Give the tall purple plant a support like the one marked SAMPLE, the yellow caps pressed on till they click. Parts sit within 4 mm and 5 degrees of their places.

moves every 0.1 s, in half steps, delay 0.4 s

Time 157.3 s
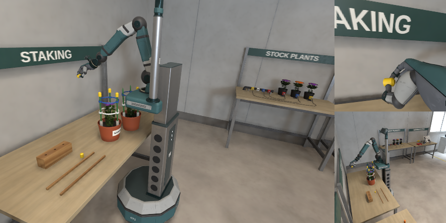C522 R341583584459582460430500571007t518532606i518561608m507546562e452485576

B502500505
B502500505
B501500505
B501500504
B501500503
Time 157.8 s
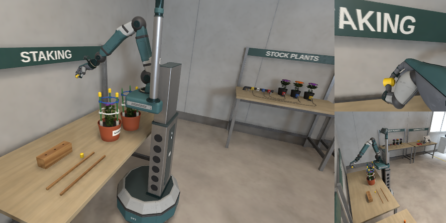C522 R340583580460582459428500570007t518532606i518561608m507546562e451485576

B500500503
hold
B500500501
hold
B501500501
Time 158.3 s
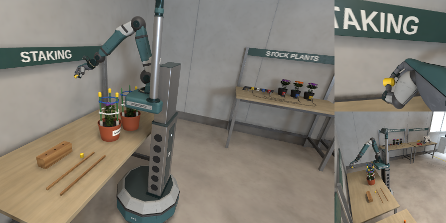C522 R339583578461582458427500569007t518532606i518561608m507546562e450485575

B501500503
B502500507
B503500511
B503500514
B503500515
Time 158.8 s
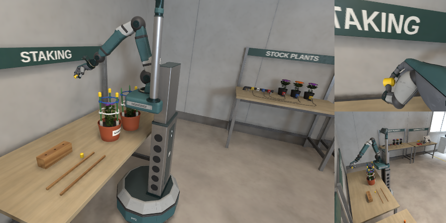C522 R339583577461582458427500568007t518532606i518561608m507546562e450485575

B503500514
B503500512
B503500510
hold
B499500504
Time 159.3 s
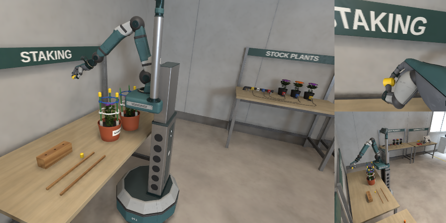C522 R338583572463582456424500565007t518532606i518561608m507546562e448485574

B494500509
B488500519
R503498497 B482500530
B476499541
B471499550
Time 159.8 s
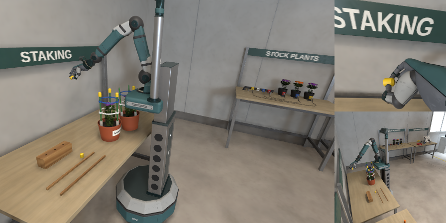C522 R337583568464582455422500563007t518532606i518561608m507546562e447485573

R501500499 B466499556
B462498564
B458498572
B455497575
B453497578
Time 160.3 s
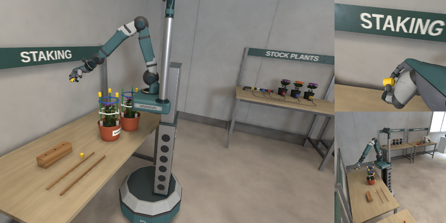C522 R348583547470582451415500552007t518532606i518561608m507546562e457485567

B453497580
R500500500t498502499 B452496581
B453496580
B454497576
R499498501500500500500 B457497571
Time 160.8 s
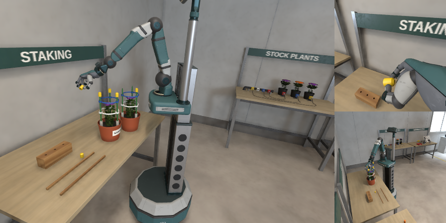C522 R382583510484582445404500528007t518532606i518561608m507546562e481485558

B460497567
R500500500 B464498560
B468498552
B473498545
B479499535
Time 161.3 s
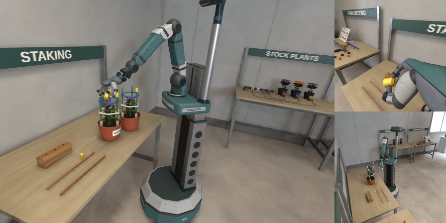C522 R428583481501582443400500499007t516531607i518561608m507546562e510485555

R497500500 B485499523
Rt501502498 B491499514
R497502500
hold
hold
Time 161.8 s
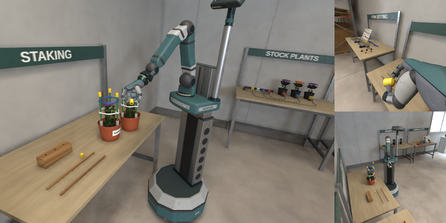C522 R462582470511582444402500480007t516531607i518561608m507546562e528485558

hold
R501498501
hold
hold
R492500532506498506500 B500500500
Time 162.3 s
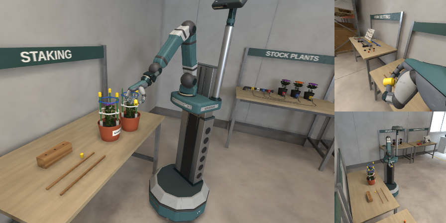C522 R466583469513582444402500478007t517531606i518561608m507546562e530485559

R485500568514496512500
R480500592518496516500
R477500597520496517500t500503499i501493497
R476502599521498516500t500504498i502492496
R476502599522498515500t500505498i502491496
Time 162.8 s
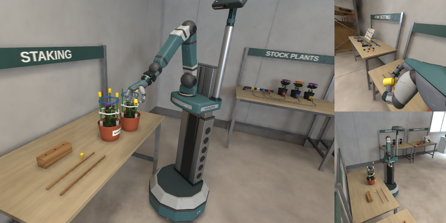C522 R465583474511584447403498477007t517531606i518561608m507546562e531484560

R476502601522498515500t500507497i502491495
R474502603524500513500t500508496i501490494
R474502603524500513500t501508496
R473502601525500512500i502489494
R473502601524502510500
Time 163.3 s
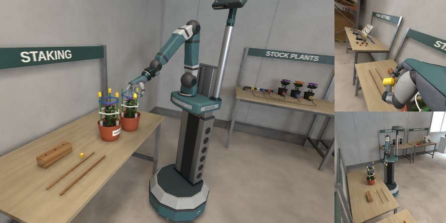C522 R459583500499593463404488473007t517531607i519561608m507546562e538482571

R474502603525502509500
R474502606527502508500
R473504604525504506500
R471506606524506505500
R473508604523506503500
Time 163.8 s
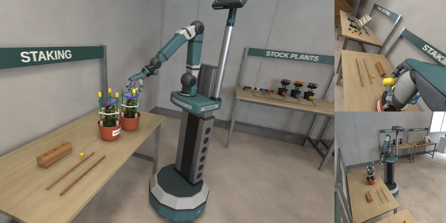C522 R453584526489598483406484470006t517532606i518561608m507546562e546482576

R474508606523506503500
R476508607523508503500
R473510607523508500500
R473510607521508499500
R473512607520508497500
